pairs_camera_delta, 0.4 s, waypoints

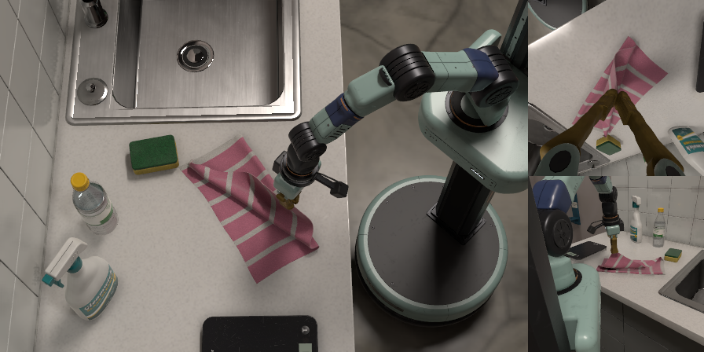R 49 44 1684, -11 46 88, -62 66 -42, 0. Camera 2579, -4 -40 -92

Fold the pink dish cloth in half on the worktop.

position x=-33 y=+52 z=-27 rotation rx=-2.6 ry=-6.9 rz=-2.4
